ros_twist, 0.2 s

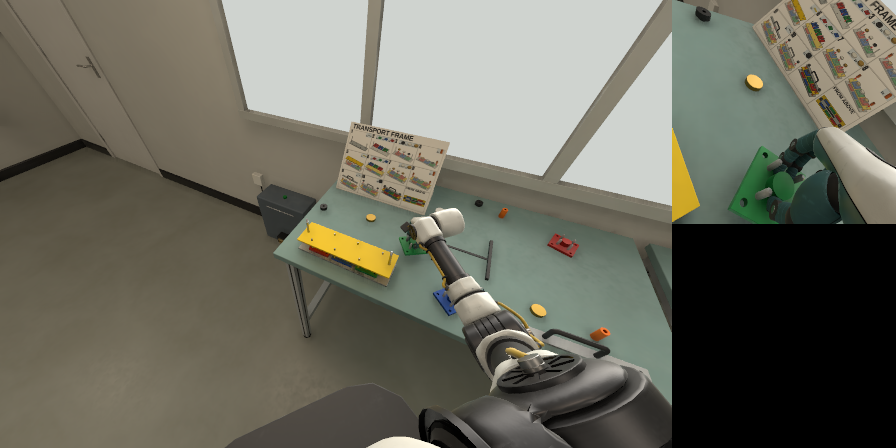R 504 -507 882, 0 0 -100, 95 -30 0, 23, tips 15 29 124, 24 66 125, 7 67 125, -10 43 56, -22 42 51. Base. Head -22 45. Camera 67 -37 1558, 65 -26 -71, -37 -93 0

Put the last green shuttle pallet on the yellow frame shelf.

twist: {linear: {x: 0.021, y: 0.077, z: 0.092}, angular: {x: 0.00, y: 0.01, z: -0.18}}
gripper: {position: 0.007}
thumb: {thumb_x: 0.000, thumb_y: 0.000, thumb_z: 0.000}
index: {index_x: 0.000, index_y: 0.000, index_z: 0.000}
middle: {middle_x: 0.000, middle_y: 0.000, middle_z: 0.000}
ring: {ring_x: 0.000, ring_y: 0.000, ring_z: 0.000}
little: {little_x: 0.000, little_y: 0.000, little_z: 0.000}
cmd_vel: {linear: {x: 0.000, y: 0.000}, angular: {z: 0.00}}
head: {pan: 0.00, tilt: 0.00}
